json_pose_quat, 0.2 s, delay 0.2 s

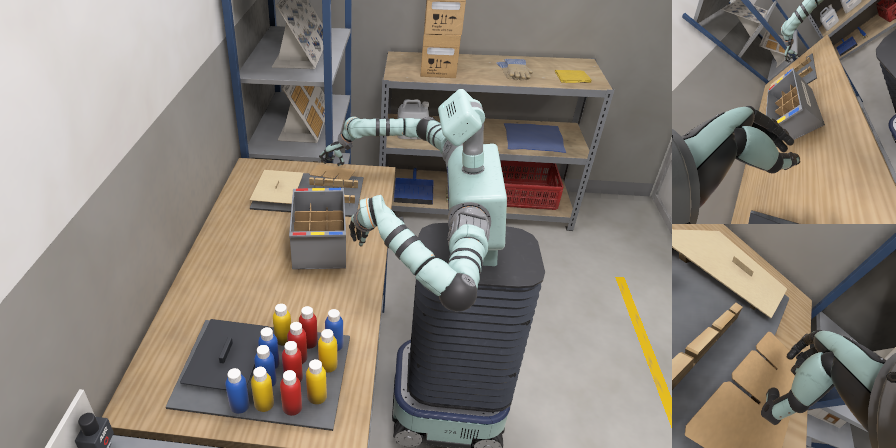R 555 -503 50, 0 11 -99, 98 -22 -3, 31, tips 13 9 91, 13 69 92, 6 37 63. L 363 280 282, 5 -4 -100, -50 86 -6, 12, tips 12 -27 105, 17 -52 105, 4 -51 106. Base. Camera 246 1574 1307, 11 -79 -60, -99 -13 -1
{"right": {"position": [0.555, -0.503, 0.050], "rotation": [0.043, -0.780, -0.624, -0.033], "gripper": 0.031, "thumb": [0.013, 0.009, 0.091], "index": [0.013, 0.069, 0.092], "middle": [0.006, 0.037, 0.063]}, "left": {"position": [0.363, 0.280, 0.282], "rotation": [0.017, -0.260, 0.965, -0.025], "gripper": 0.012, "thumb": [0.012, -0.027, 0.105], "index": [0.017, -0.052, 0.105], "middle": [0.004, -0.051, 0.106]}, "base": [0.000, 0.000, 0.000]}

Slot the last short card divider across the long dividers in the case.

{"right": {"position": [0.556, -0.505, 0.032], "rotation": [0.043, -0.774, -0.630, -0.032], "gripper": 0.033, "thumb": [0.013, 0.008, 0.091], "index": [0.013, 0.070, 0.092]}, "left": {"index": [0.018, -0.052, 0.105], "middle": [0.004, -0.052, 0.106]}}
